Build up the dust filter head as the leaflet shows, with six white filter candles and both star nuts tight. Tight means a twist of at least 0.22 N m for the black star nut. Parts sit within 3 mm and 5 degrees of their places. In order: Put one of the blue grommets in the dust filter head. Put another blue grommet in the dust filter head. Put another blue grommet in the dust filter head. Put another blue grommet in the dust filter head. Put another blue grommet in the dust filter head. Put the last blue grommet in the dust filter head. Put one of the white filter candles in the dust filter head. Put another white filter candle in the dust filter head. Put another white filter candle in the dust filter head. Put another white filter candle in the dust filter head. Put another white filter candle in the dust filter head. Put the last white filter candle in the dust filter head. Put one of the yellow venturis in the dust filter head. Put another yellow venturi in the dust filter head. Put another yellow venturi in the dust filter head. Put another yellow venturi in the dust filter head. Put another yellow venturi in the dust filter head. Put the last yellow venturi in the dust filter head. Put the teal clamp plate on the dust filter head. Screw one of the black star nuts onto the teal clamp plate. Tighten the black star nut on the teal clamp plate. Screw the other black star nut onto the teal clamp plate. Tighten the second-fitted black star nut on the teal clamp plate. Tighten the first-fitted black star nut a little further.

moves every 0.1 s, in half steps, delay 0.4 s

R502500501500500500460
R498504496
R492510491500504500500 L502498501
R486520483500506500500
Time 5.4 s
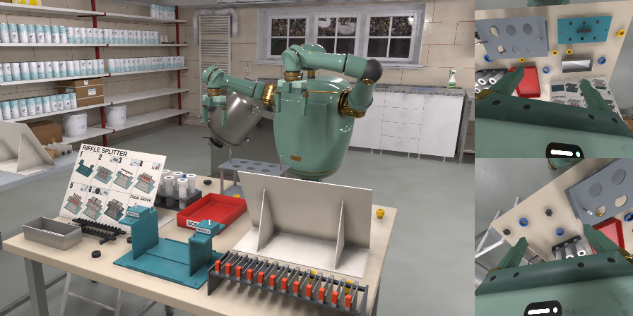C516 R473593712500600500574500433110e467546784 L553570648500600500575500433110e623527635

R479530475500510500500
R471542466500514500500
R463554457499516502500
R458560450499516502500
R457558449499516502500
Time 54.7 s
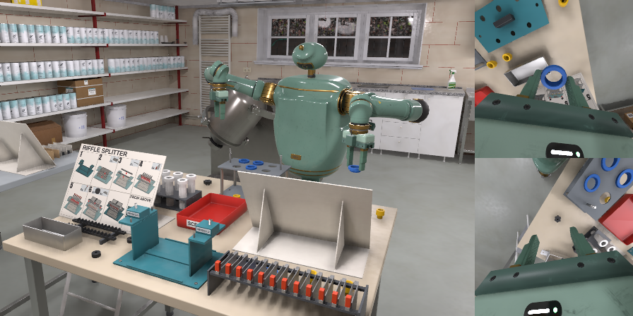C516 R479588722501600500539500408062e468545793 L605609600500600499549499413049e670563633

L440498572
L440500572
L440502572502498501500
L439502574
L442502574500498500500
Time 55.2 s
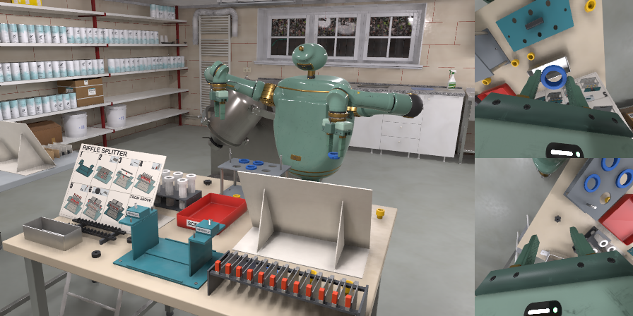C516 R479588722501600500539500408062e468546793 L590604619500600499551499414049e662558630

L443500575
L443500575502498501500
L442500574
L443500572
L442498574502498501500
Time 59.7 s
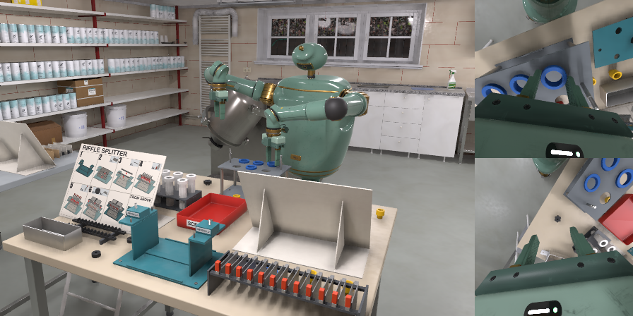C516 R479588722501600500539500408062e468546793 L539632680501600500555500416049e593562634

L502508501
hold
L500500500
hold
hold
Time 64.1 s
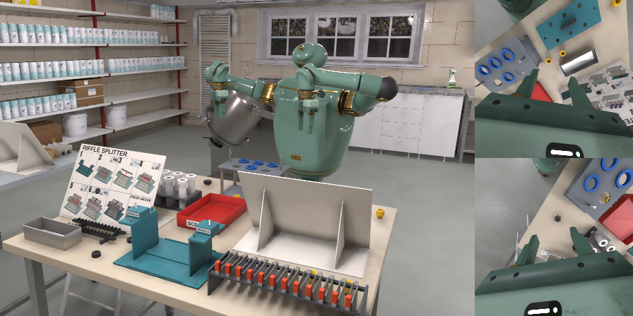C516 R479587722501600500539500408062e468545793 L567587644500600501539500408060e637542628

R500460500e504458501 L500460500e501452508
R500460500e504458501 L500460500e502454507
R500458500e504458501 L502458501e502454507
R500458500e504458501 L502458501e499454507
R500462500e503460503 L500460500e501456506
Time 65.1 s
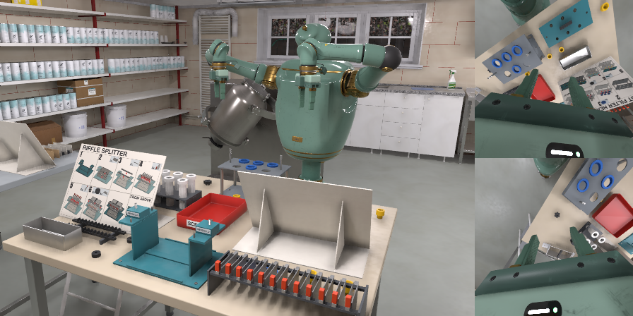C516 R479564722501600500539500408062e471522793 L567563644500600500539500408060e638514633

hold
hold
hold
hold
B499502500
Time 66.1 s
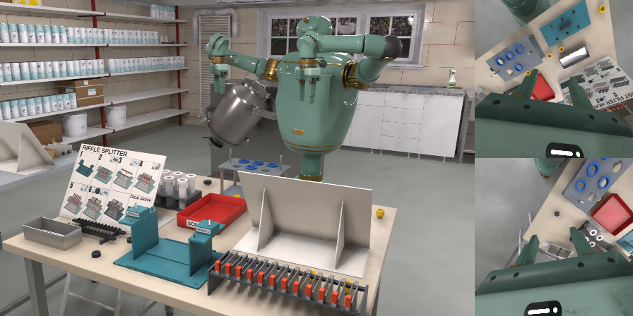C516 R479558722501600500539500408062e472515793 L567558644501600500539500408060e638506633

B489527500
B488530500
R503498500 B486533500
B485536500
B484539500
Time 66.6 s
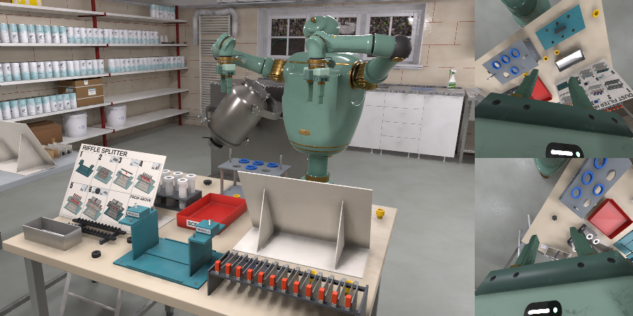C516 R488558719501600500539500408062e481515790 L576558641501600500539500408060e648506630

B483541500
B482543500
B482544500
B482545500
B481546500
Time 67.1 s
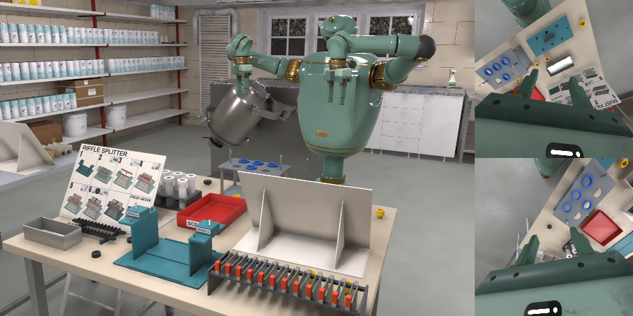C516 R505558713501600500539500408062e500515783 L593558635501600500539500408060e667506623

B481546500
B482545501
B482544501
B482543500
B483541500
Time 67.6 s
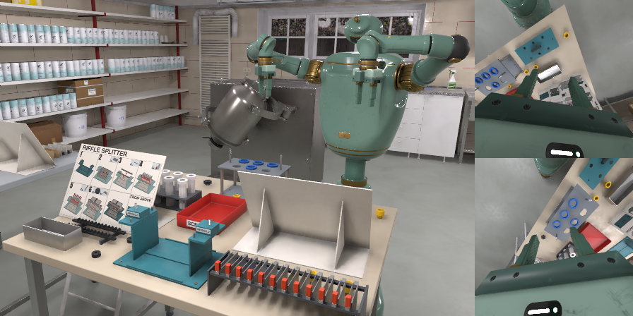C516 R530558704501600500539500408062e525515774 L618558626501600500539500408060e692506614

B484538500
B485536500
B487533500
B488530500
B489527500
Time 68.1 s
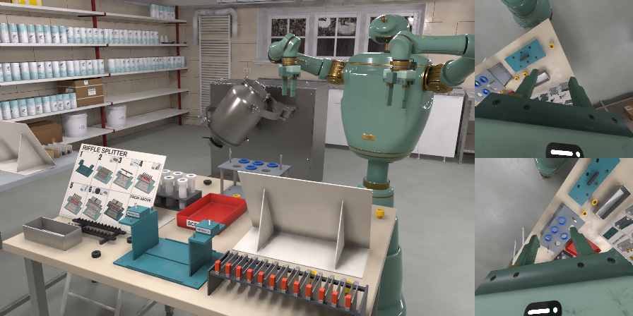C516 R558558694501600500539500408062e550515765 L646558616500600501539500408060e717506606

B490523500
B492519500
B494515500
B496510500
B498506500
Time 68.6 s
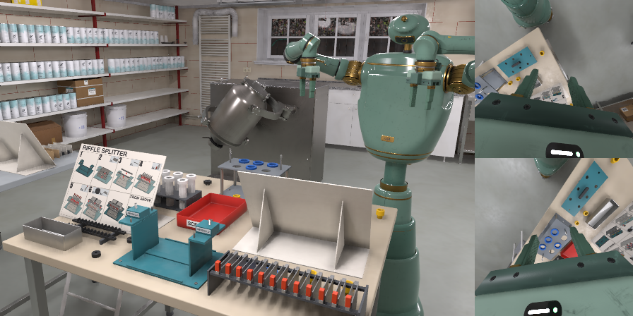C516 R575558688501600500539500408062e568515759 L662558610500600501539500408060e735506599

B499503499
B499503495
B498505488
B497509481
B497514474
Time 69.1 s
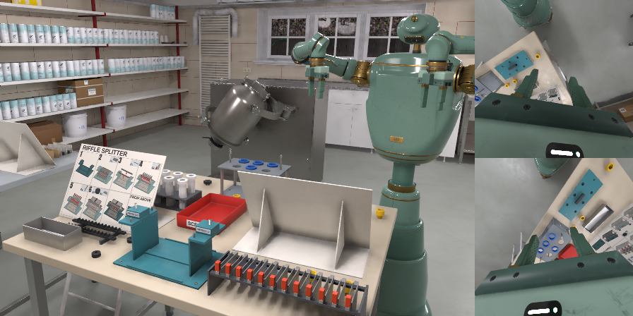C516 R584558685501600500539500408062e576515756 L671558607500600501539500408060e743506597

B496517467
B495520461
B494524455
B494527449
B493530444
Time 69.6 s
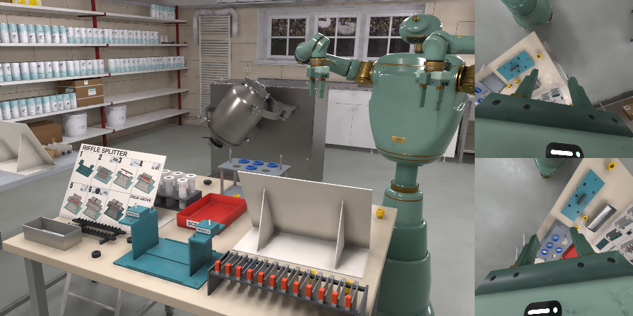C516 R586558690501600500534500406062e582515761 L669558607501600500534500406060e740506592

B492532439
B492535434
B492537430
B492539426
B492541423
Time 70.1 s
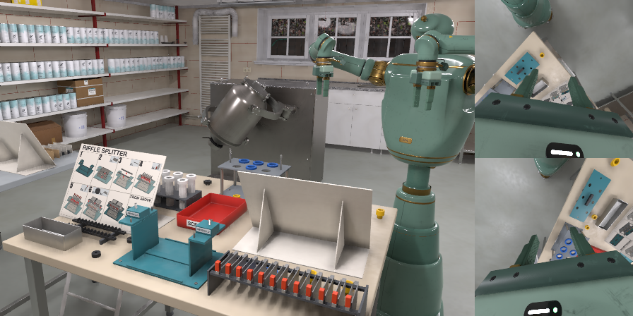C516 R595558704501600500516500401062e605515775 L662558607501600500516500401060e729506580

B491542421
B491542420
B491543418
B491544418
B491544418
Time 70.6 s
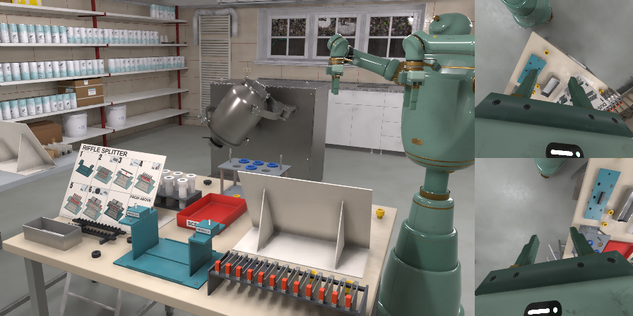C516 R614558721501600500489500401062e643515787 L652558610501600500489500401060e709506565

B491543419
B491542420
B492541422
B492540425
B492538428
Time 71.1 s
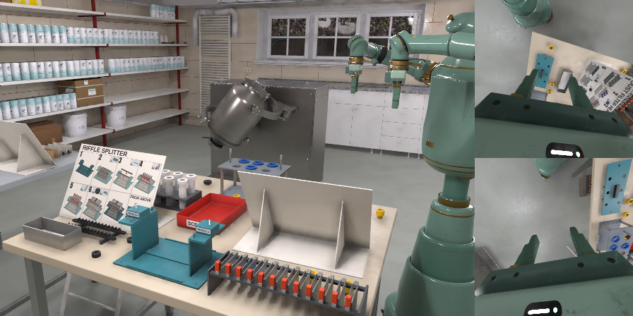C516 R641558734500600499458500409062e688515787 L642558616501600500458500409060e682506556

B492536431
B492534436
B493532441
B494528446
B494525451
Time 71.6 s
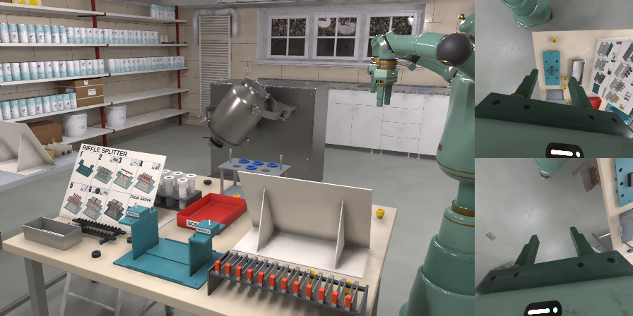C516 R668558737500600499433500425062e729515774 L634558625501600500433500425060e655506556

B494523457
B495519464
B496516470
B497512477
B498508484
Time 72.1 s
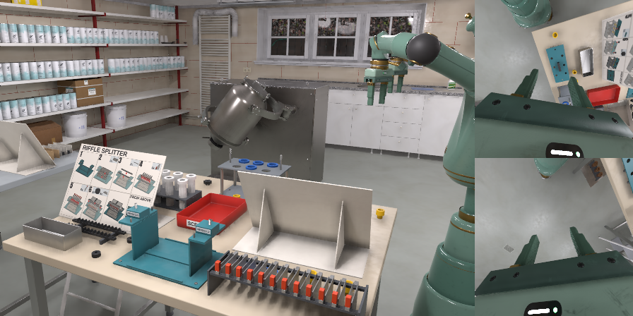C516 R688558735500600499418500442062e756515757 L630558632501600500418500442060e636506561

B499505491
hold
hold
hold
B500502500
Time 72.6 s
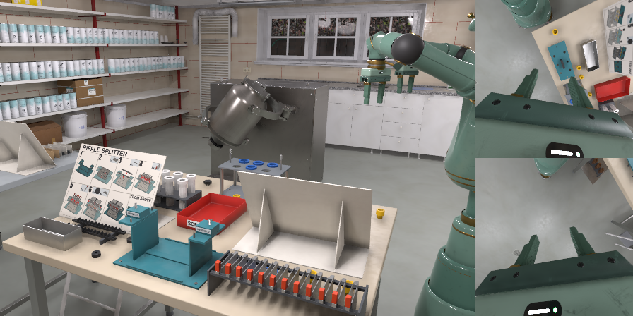C516 R697558732500600499413500451062e768515747 L629558636501600500413500451060e627506564

B499505500
B499509500
B499514500
B498518499
B498522499
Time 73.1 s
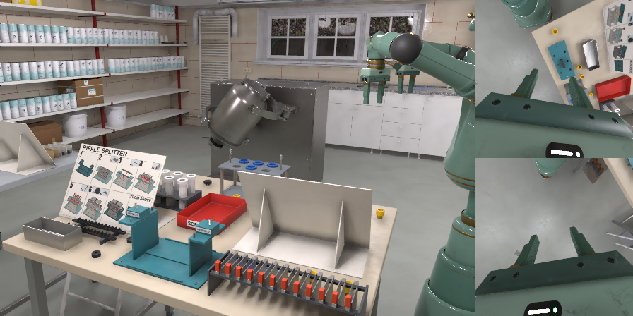C516 R698558732500600499412500452062e768515746 L629558636500600499412500452060e626506564

B497526500
B496529500
B497533499
B497537499
B496540499
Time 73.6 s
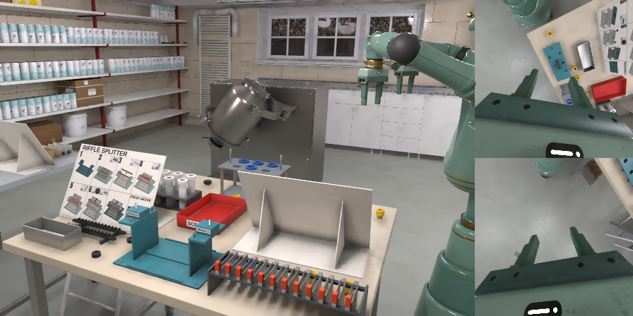C516 R693558723500600499412500452062e764515739 L624558628500600499412500452060e622506557

B495543499
B495545500
B495547500
B494549499
B494551499
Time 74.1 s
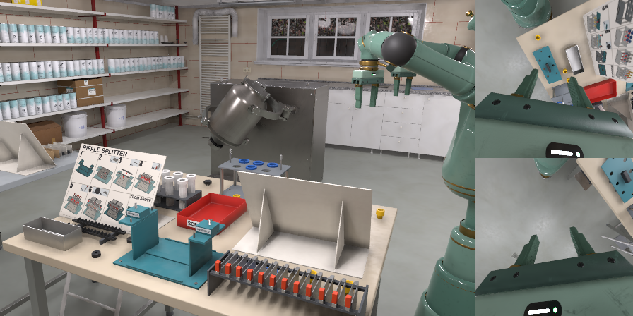C516 R685558708500600499412500452062e755515722 L615558613501600499412500452060e612506541

B495553499
B495553499
B494554499
B494554499
B494554499
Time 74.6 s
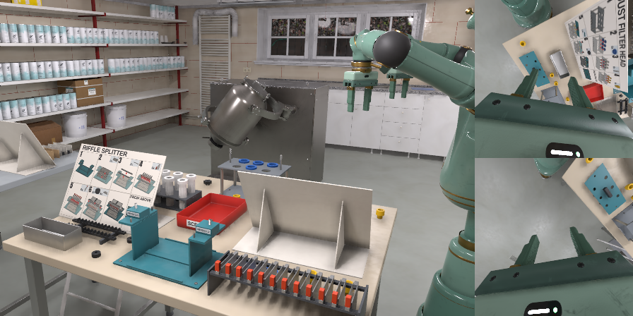C516 R670558682500600499412500452062e741515699 L600558587501600500412500452060e598506517

B494553499
B495552499
B495552499
B494550499
B495548499
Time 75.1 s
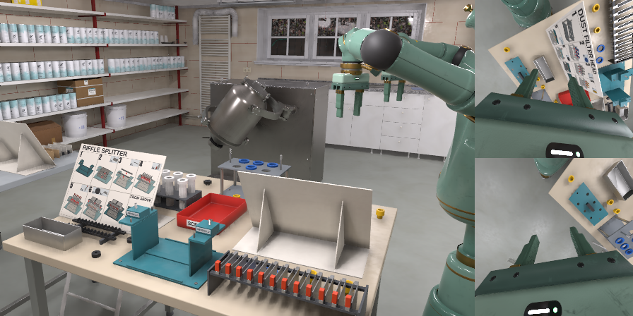C516 R657558658500600499412500453062e727515672 L587558564501600500412500453060e583506492

B495546499
B495544499
B496541500
B496538500
B496536499
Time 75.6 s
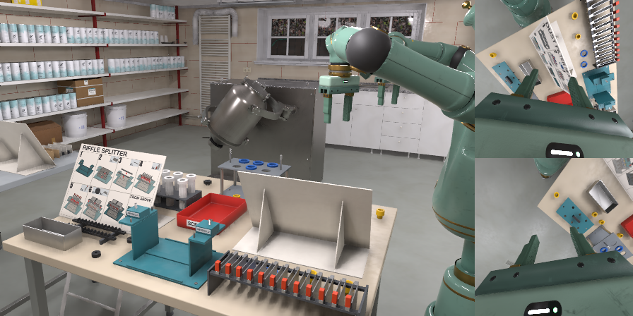C516 R641558632500600499412500453062e713515648 L571558538501600500412500453060e568506468

B497532499
B497528500
B497524500
B498520499
B498516499
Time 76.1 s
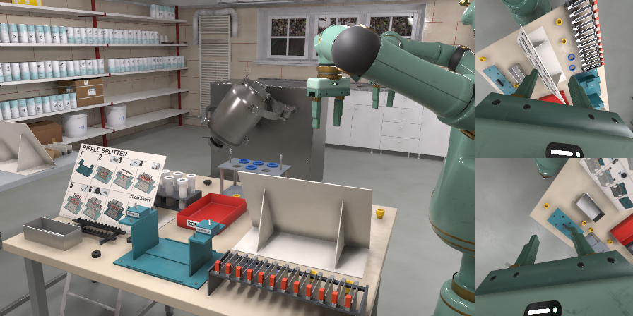C516 R630558613500600499412500453062e701515628 L559558519501600500412500453060e556506449

B499511500
B499507500
hold
hold
hold
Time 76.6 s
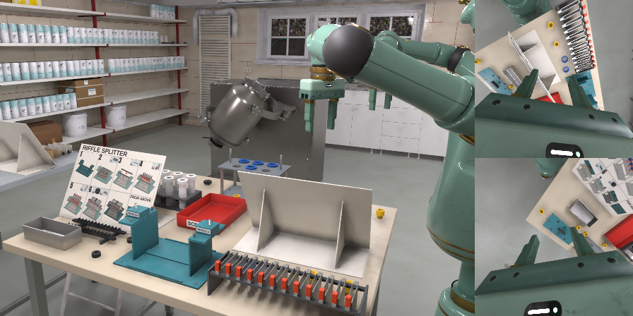C516 R624558603500600499412500453062e695515618 L554558509501600500412500453060e550506438

hold
hold
L493508499500504500504
L486520501500510500500
L476532506500514500500
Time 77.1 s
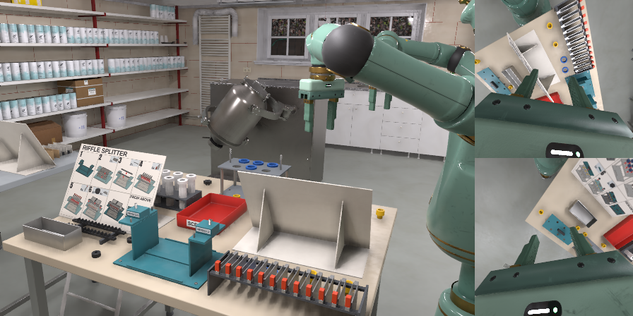C516 R624558603500600499412500453062e694515616 L553558509501600500412500453060e549506437

L467542509500520500500
L455556510500528500500
L446568512502532501500
L444576511502534501500
L450576510502536501500
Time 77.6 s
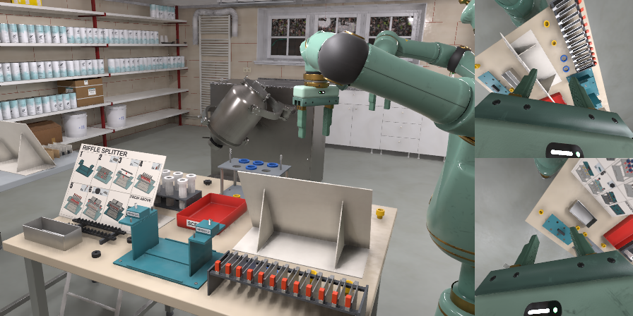C516 R624558603500600499412500453062e694515616 L549563510501600499408500461064e547510437

L455578510502534501500
L460580508502534501500
L465584508502534501500
L469588506500536503500
L475590505500536503500
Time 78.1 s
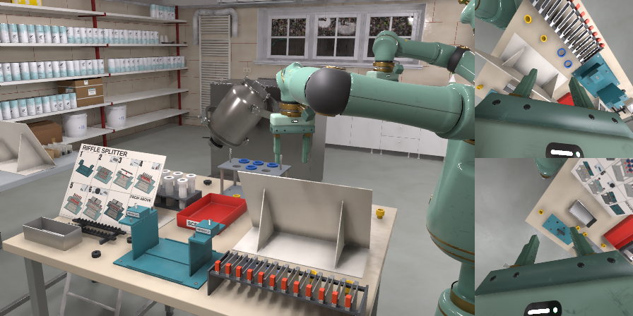C516 R624558603500600499412500453062e694515616 L535583513501600499400501492064e543525441

L479592506503532503500
L486594504503524503500
L492596501502514501500
L496594499
L500592500
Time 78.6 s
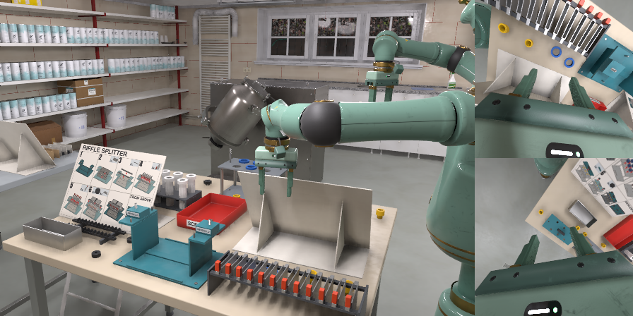C516 R624558603500600499412500453062e694515616 L526607515501600499403501525064e542541445

L502592501
L503592503
L503582503
L502570501
L502556501e512524517
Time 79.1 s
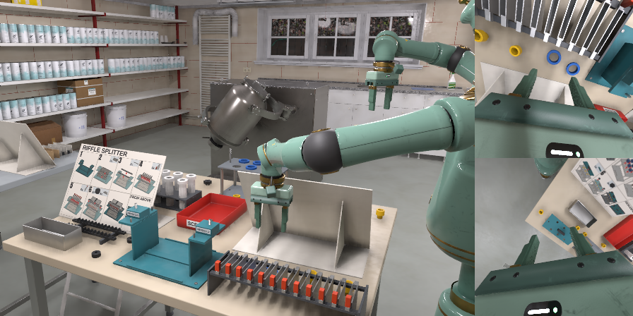C516 R624558603500600499412500453062e694515616 L524634515501600499406501534064e545556449

L502542501
L502528501
L500518500
L501510498
hold
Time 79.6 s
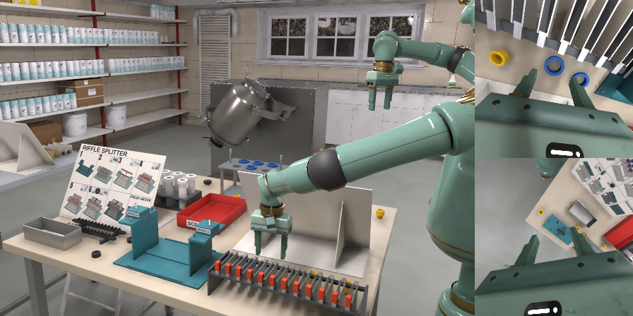C516 R624558603500600499412500453062e694515616 L525654515500600499406501534064e549567455

hold
L500498500
hold
hold
L500512497
L500526497
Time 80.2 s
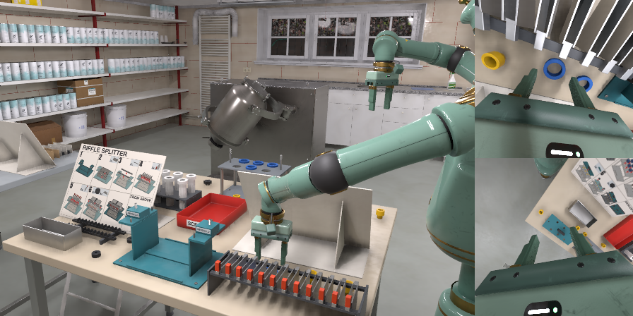C516 R624558603500600499412500453062e694515616 L525658515500600500406500534064e550569456

L500530497
L498528496
L498520496
L501514496
hold
L500502500
